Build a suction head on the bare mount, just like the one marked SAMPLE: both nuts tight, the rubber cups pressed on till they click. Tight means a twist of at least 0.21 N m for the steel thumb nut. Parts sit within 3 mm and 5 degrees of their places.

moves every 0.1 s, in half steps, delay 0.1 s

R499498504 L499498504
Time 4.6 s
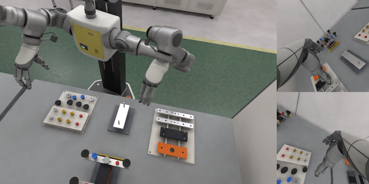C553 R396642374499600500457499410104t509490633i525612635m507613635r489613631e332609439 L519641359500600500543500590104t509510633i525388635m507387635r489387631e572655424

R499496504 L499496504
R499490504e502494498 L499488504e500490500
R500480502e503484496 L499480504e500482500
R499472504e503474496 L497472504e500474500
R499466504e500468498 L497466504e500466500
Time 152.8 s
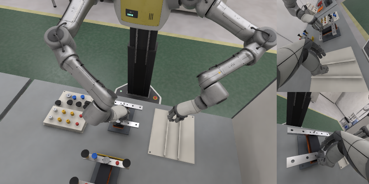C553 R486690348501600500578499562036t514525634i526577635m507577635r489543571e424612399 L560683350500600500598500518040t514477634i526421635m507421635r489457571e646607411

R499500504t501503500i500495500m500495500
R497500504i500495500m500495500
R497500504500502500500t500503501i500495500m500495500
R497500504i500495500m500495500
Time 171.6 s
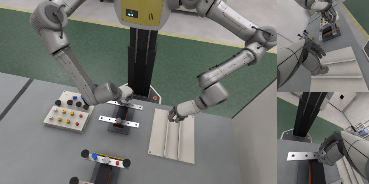C553 R491687375502600501566498575021t515531634i526567635m507569635r489547560e423584394 L561683350500600500598500519040t514477634i526421635m507421635r489457571e646606411

R499506504t499519494
Rt499519494
Rt499519494
Rt498519494
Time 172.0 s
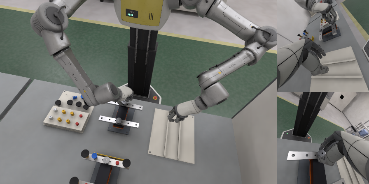C553 R491688375502600501566498575021t515531634i526567635m507569635r489547560e424585394 L561683350500600500598500518040t514477634i526421635m507421635r489457571e646606411

Rt498519494
R498500502t498519494
R498506502t498519494
R497512504t498519494
R497510504t498519494
Rt498519494
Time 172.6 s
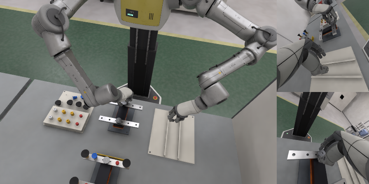C553 R491690375502600501566498575021t515531634i526567635m507569635r489547560e424587394 L561683350500600500598500519040t514477634i526421635m507421635r489457571e646606411

Rt498519494
Rt498519494
Rt498519494
R500500502500508502500t498519495
R500500502498516502500t498518495m500491497
R500500502498526500500t498518495i498493498
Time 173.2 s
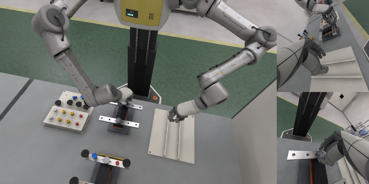C553 R491690375501600501568499573021t515531634i526567635m507569635r489547560e424587394 L561683350500600500598500519040t514477634i526421635m507421635r489457571e646606411

R500500502500538500500t498518494
R500500500500564500500t498518494
R500502500498588500500t498518495
R498500502498598500500t498518495
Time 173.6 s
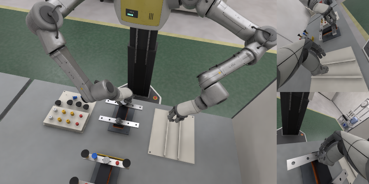C553 R491690375500600500587500549021t515531634i526567635m507569635r489547560e416585397 L560683350500600500598500518040t514477634i526421635m507421635r489457571e646606411

R498500502498600498500t498518495
R498500500498598498500t497518495
R498500502498600500500t497518495
R498500502498600500500t497518495
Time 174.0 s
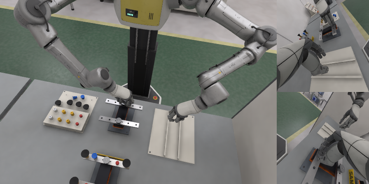C553 R491690375500600500597500477021t515531634i525567635m507569635r489547560e407582401 L561683350500600500598500519040t514477634i526421635m507421635r489457571e646606411

R498500502498598500500t497518495
R498500502498598500500t497518495
R498500502500600500500t497518495i499493498e538534482
R498502502500600502500t497518495
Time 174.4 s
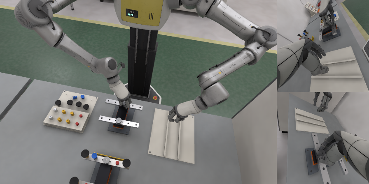C553 R491690375501600500555499416021t515531634i525567635m507569635r489547560e409583400 L561683350500600500598500519040t514477634i526421635m507421635r489457571e646606411

R498502502500600502500t497518495e559544477
R497500504500600502500t497518495
R497500504499598504500t497518494e563556484
R497500504499598504500t497518494e565552487
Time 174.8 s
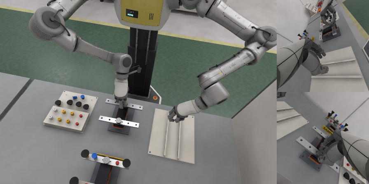C553 R491690375501600500482500402021t515531634i526567635m507569635r489547560e420592396 L561683350500600500598500519040t514477634i526421635m507421635r489457571e646606410

R497500504499592504500t497518494
R499500506500558502500t497518495
R499500506500520502500t497518495
Rt497517495
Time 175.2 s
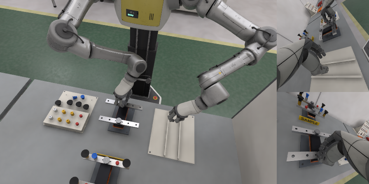C553 R491690375500600500429500430021t515531634i526567635m507569635r489547560e429602395 L561683350500600500598500518040t514477634i526421635m507421635r489457571e646606410

Rt497517495
Rt497513496i499494498m499493497
Rt499504499i500498499m500498499
Rt500499500i500501500m501500500
R497498504500498500500m501500500
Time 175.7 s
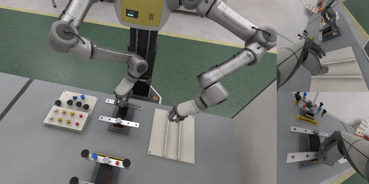C553 R491690375499600500427499431022t515531634i527568635m507570635r489547560e430603395 L561683350500600500598500519040t514477634i526421635m507421635r489457571e646606411

R498494502500496500500t500499500i499501500m500501500
R500492502500490498500t500499500
R499492504500478498500t500497500i500502500m500503500e490480498
R499494504500444500500t499494500i500507500m500505500r500499503e476464500
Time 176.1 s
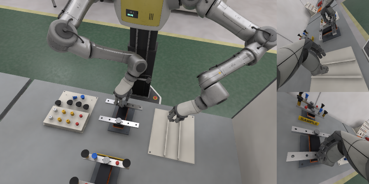C553 R491690375499600500432500427026t515529634i526570635m507571635r489547560e429602395 L561683350500600500598500518040t514477634i526421635m507421635r489457571e646606411

R500496502500412500500t499496500i499507500r500497506e457450505
R498498502500398498500i499504500m499503500r500497507e439444512
R496498501500394498500r500498507e432446519
R497498504500392498500e433452523
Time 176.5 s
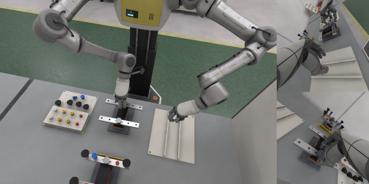C553 R491689375498600500490500401036t514524634i525577635m507576635r489544567e421592395 L561683350500600500598500518040t514477634i526421635m507421635r489457571e646606411

R497498504501392496500r500500503e439454524
R497496504501392496500
R498496502501392496500
R498498502502394498500
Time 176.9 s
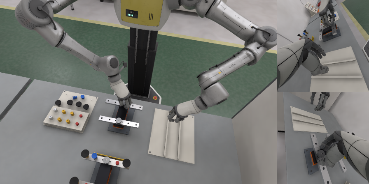C553 R491689375499600499565500424036t514524634i525577635m507577635r489544571e410582400 L561683350500600500598500519040t514477634i526421635m507421635r489457571e646606411

R496498501502394498500
R498498502502392498500
R498498502502394498500e522526488
R500498502502394498500
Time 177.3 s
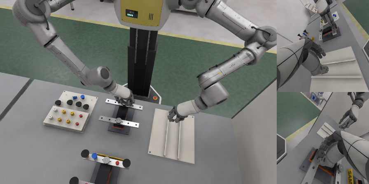C553 R491689375500600498600500495036t514524634i525577635m507577635r489544571e407580401 L561683350500600500598500519040t514477634i526421635m507421635r489457571e646606411

R496498501502394500500
R500496500502394500500
R502498500502402500500
R500498502502438500500
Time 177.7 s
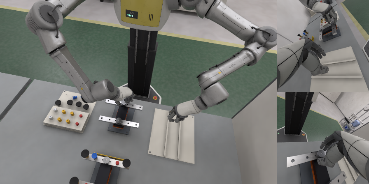C553 R491689375502600499573499568036t514524634i525577635m507577635r489544571e419585396 L561683350500600500598500519040t514477634i526421635m507421635r489457571e646606411

R500498502502478502500
R497498504
hold
Rt500501500i500499500m500498500
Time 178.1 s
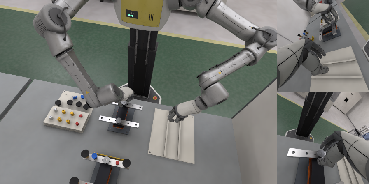C553 R491689375501600500560499580036t514524634i525577635m507577635r489544571e426586393 L561683350500600500598500518040t514477634i526421635m507421635r489457571e646606411

R500500502t501505500i500496500m500495500
R500502500500502500500i500496500m500495500
R500502502i500496500m500495500
R497502504t501503500i500496500m500495500
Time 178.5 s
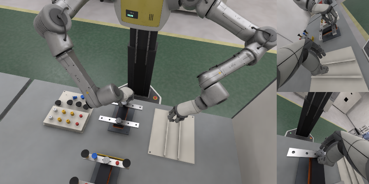C553 R491690375501600500561499580028t515528634i525573635m507572635r489544571e426586393 L561683350500600500598500519040t514477634i526421635m507421635r489457571e646606411

Rt500499500i500496500m500495500
R497498504500502500500i500496500m500499500
R497498504500504500500i500495500
R496498501500506500500t500503500i500499500m500497499
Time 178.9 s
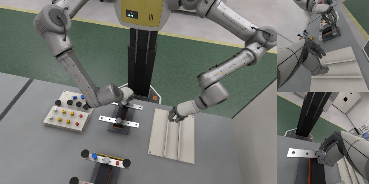C553 R491690375501600500561499579026t515527634i526569636m507569636r489544571e426587393 L561683350500600500598500519040t514477634i526421635m507421635r489457571e646606411

R498498502500510500500t501511498i499496499m500494498r500500498
R498498502500522500500t501516496i499494497m500491496r500500497
R498500502498554500500t501513497i499494498m500492497r500500497e459494513
R497500504498588500500t501513497i499494498m500491497r500500497
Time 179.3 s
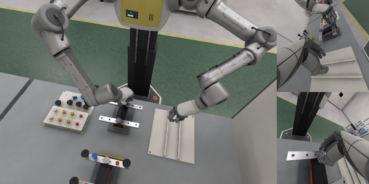C553 R491690375500600500577500563022t515530634i526568635m507568635r489544568e421585395 L561683350500600500598500518040t514477634i526421635m507421635r489457571e646606411

R497498504498604498500t501515496i499493498m499491497r500500497
R497498504498606498500t501517495i499492498m499490496r500500497
R497498504500606498500t501518495r500501497
R499498504500606498500t501518495m500490496r500501497
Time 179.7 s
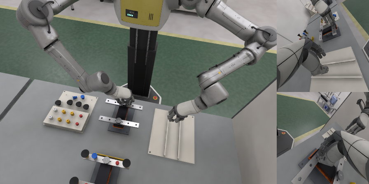C553 R491690375500600500600500500021t515531634i526568635m506568635r489544565e410583400 L560683350500600500598500518040t514477634i526421635m507421635r489457571e646606411

R499498504498606500500t501518495r500501497
R499498504498606500500t501518495r500501497
R499498504498606500500t501518494
R499498504498606500500t501518494r500501499e536530482
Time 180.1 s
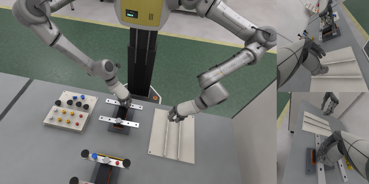C553 R491690375500600500569500428021t515530634i526567635m507568635r489545561e407580401 L561683350500600500598500518040t514477634i526421635m507421635r489457571e646606411

R499498504500606502500t501518494r500501499
R499498504500604502500t501518495i498492497e561544476
R499498504500604502500t501518495e569548477
R499498504500606502500t501518495
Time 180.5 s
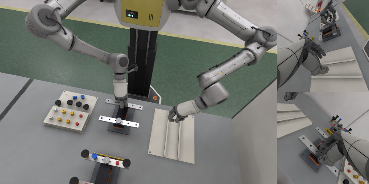C553 R491690375501600500496500400021t515530634i526567635m506567635r489546560e416588397 L561682350500600500598500518040t514477634i526421635m507421635r489457571e646606411

R501498504499606504500t501518495e569558485
R501500504499598504500t501518495
R501498504499560504500t501518495
R501498504500522502500t501518495
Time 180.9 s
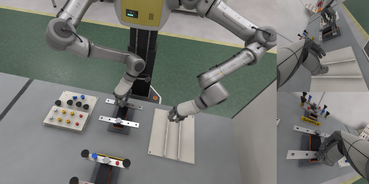C553 R491690375500600500430500428020t515531634i526568635m506567635r489546560e428600395 L561683350500600500598500518040t514477634i526421635m507421635r489457571e646606410

Rt501518495
Rt501517494
Rt500513496i498493498m500493497
Rt500504499i499498499m500498499
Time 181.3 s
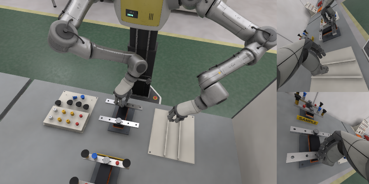C553 R491690375499600500427500431020t515531633i526568635m506567635r489546560e430602395 L560683350500600500598500518040t514477634i526421635m507421635r489457571e646606410

R500498502500498500500t500499500i500501500m500499500
Rm500501500
R500496502500496500500t500499500
R500494502500490500500t500499500i500501500e498488498
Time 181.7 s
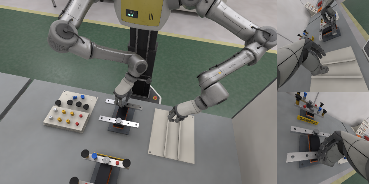C553 R491690375499600500428499430024t515529634i527570635m506569636r489546560e430602395 L561683350500600500598500519040t514477634i526421635m507421635r489457571e646606411

R498496502498480500500t500497500i500503500m500502500e490480498
R498496502498446500500t499495500i500507500m500507499r500499503
R500498502500412500500i499506500m501508499r500499506e457452505
R497498504500398498500m501505500r500499507
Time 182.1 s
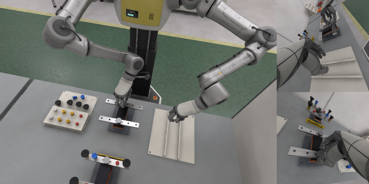C553 R491689375499600499453499412033t515526634i527575635m506574635r489546562e427598394 L561683350500600500598500519040t514477634i526421635m507421635r489457571e646606410

R495498503500394498500t500500501r500499506e436448518
R495498503500394498500r500499505
R497498504502394498500m500499500r500499504e441454523
R497498504502394498500
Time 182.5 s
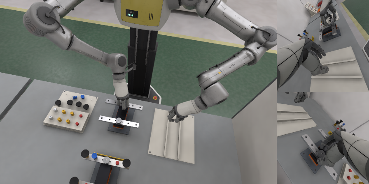C553 R491690375499600499529499404036t514525634i526577635m507577635r489544570e415587397 L560683350500600500598500519040t514477634i526421635m507421635r489457571e646606411

R497496504501394496500e456472521
R495496503501394496500
R493500503502394498500
R496500501502394498500
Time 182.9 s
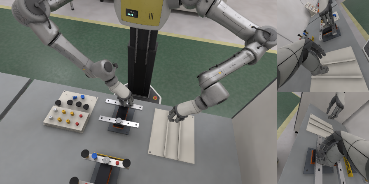C553 R491690375499600498589500455036t514525635i526577635m507577635r489544571e407579401 L561683350500600500598500519040t514477634i526421635m507421635r489457571e646605411

R496498499502394498500
R498498502502394500500
R500496502502396500500
R500496502504396501500
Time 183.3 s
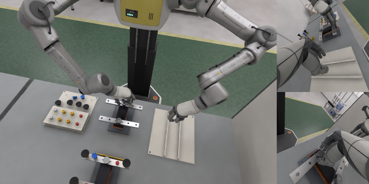C553 R491690375501600498594500533036t514525635i526577635m507577635r489544571e411583399 L560683350500600500598500519040t514477634i526421635m507421635r489457571e646606411

R500498502504402501500
R500498500502438500500
hold
hold
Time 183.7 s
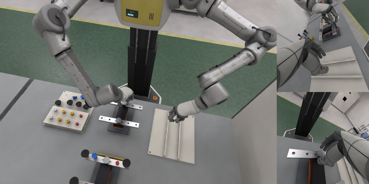C553 R491690375502600500561499579036t514525635i526577635m507577635r489544571e425586394 L561683350500600500598500518040t514477634i526421635m507421635r489457571e646606411

hold
Rt501503500i500499500m500498500
R501500504t501506500i500496500m500495500
R500502502t501506500
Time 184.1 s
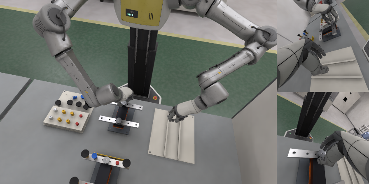C553 R491690375501600500561499579031t515528635i526575635m507574635r489544571e426586394 L561683350500600500598500518040t514477634i526421635m507421635r489457571e646606411

R500502502500502500500t501505500i500496500m500495500
Rt500500499i500496500m500495500
R499500504500502500500i500496500m500495500
R499500504500504500500i500496500m499500500
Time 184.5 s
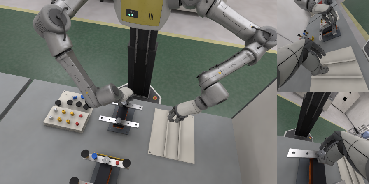C553 R491690375501600501562499578025t515529634i526571635m507570636r489544571e426586394 L561683350500600500598500519040t514477634i526421635m507421635r489457571e646606411

R498500502498506500500i500496500m500501500
R498498502498510500500t500500501i500496500
R498498502500520500500t500503500i500499500m500497499
R498498502500554500500t501510498i499497499m500494498r500500498
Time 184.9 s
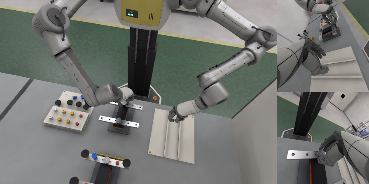C553 R491690375501600500567499574025t515527634i526568636m507570636r489544571e424586394 L561683350500600500598500519040t514477634i526421635m507421635r489457571e646606411

R497498504500588500500t501516496i499493498m499491497r500500497
R497498504498602498500t501519495i498491497m499491497r500500497
R497498504498604498500t501518494m499491496r500500497
R497498504500606498500t502520494i498489497m500489496r500500497
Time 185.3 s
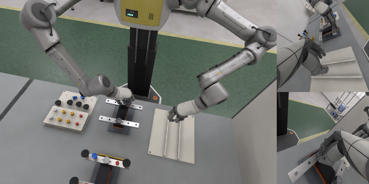C553 R491690375500600500598500519021t515531634i526567635m506568635r489544568e412584399 L560683350500600500598500518040t514477634i526421635m507421635r489457571e646606411

R499498504500606498500t501519494r500500497
R499498504498606500500t501519494r500501497
R499498504498606500500t501519494r500501497
R499498504498604500500t501520494r500501497
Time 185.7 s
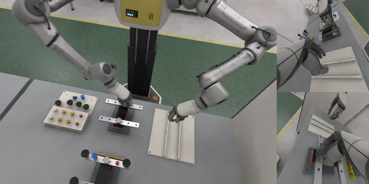C553 R491690375500600500582500442020t515530634i526566636m506567635r489545564e407580401 L561683350500600500598500519040t514477634i526421635m507421635r489457571e646606411

R497498506500604502500t501520494r500501497
R499498506500604502500t501520494e548536478
R499498506500606502500t501520494r500501498e563540474
R499498506500606502500t501520494
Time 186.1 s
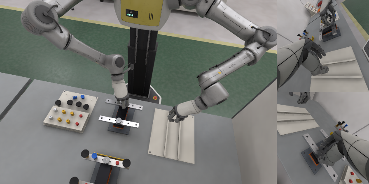C553 R491690375501600500516500401020t515530634i526567636m506567635r489546561e413586398 L561683350500600500598500519040t514477634i526421635m507421635r489457571e646606411

R501498504499604504500t501519494e568554481
R501498504499604504500t501519494e569554485
R501498504499598504500t501520494m500491496
R501498504500560502500t501519494
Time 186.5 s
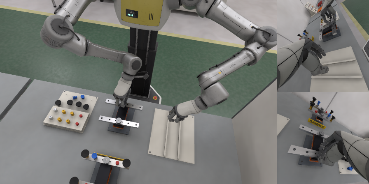C553 R491690375500600500441500419020t515530634i526567636m506567635r489546560e426597395 L561683350500600500598500518040t514477634i526421635m507421635r489457571e646606410

R501498504500522502500t500519494
Rt500519494e511496496
Rt500519494
Rt500516496i498491497m500492497
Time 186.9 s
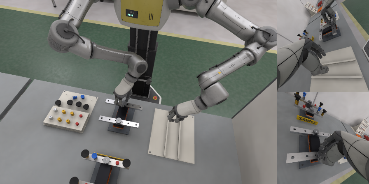C553 R491690375499600500427499431020t515531634i526567636m506567635r489546560e430601394 L560683350500600500598500518040t514477634i526421635m507421635r489457571e646606410

Rt500510498i498494498m500495498
Rt500503499i499498499m500498499
R499498504500498500500t500500499i500499500m500500499
R499496504t500499500i501500500m500500499
R499494504500496498500i499500500m500501500
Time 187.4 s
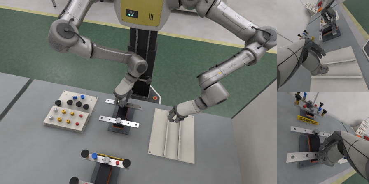C553 R491690375499600500428499431023t515530634i527569636m506569635r489546560e431601394 L561683350500600500598500519040t514477634i526421635m507421635r489457571e646606411

R499494504500490498500t500499500i499500500
R497494504500480500500t500497500i499502500m500502500
R498496502500446500500t499494500i499507499m500507499r500499503e473468502
R500498502498412500500i499509498m501508499r500499506
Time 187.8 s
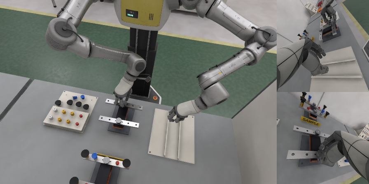C553 R491690375499600500438500421028t515528634i526571636m506572636r489546560e429600394 L561683350500600500598500519040t514477634i526421635m507421635r489457571e646606411

R498498502498398500500t500498500i500506499m501505500r500499506e443446511
R496498501500394498500i500501500m500501500r500499506
R495498503502392498500r500499505e436448522
R495498503500394498500m500499500r500499504e441454523
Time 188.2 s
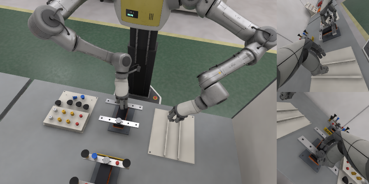C553 R491690375498600499510499401037t514524634i526578635m507578635r489544568e418589396 L561683350500600500598500519040t514477634i526421635m507421635r489457571e646606411

R497498504501394496500
R497498504503394496500
R495498503502394498500r500500501
R496498501502394498500
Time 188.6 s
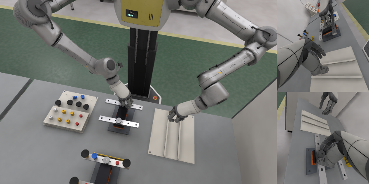C553 R492690375499600499579500438036t514524634i526577635m507577635r489544571e408581401 L561683350500600500598500519040t514477634i526421635m507421635r489457571e646606411

R496498499502394498500
R496498499502394498500e518528489 Le496504497
R498498502502394498500
R496500501502396500500
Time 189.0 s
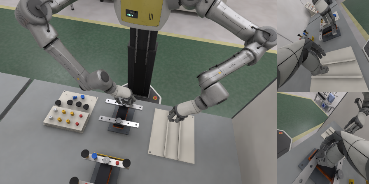C553 R491689375500600498599500514036t514524634i526577635m507577635r489544571e409582400 L561683350500600500598500519040t514477634i526421635m507421635r489457571e646606411

R500498502502396500500
R500496500502402500500
R500496500502438500500
hold
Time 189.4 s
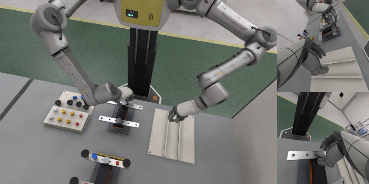C553 R491689375502600500564499577036t514524634i526577635m507577635r489544571e422586395 L561683350500600500598500518040t514477634i526421635m507421635r489457571e646606411

hold
R497498504500500502500
Ri500499500m500499500
R502500502t501504500i500495500m500496500
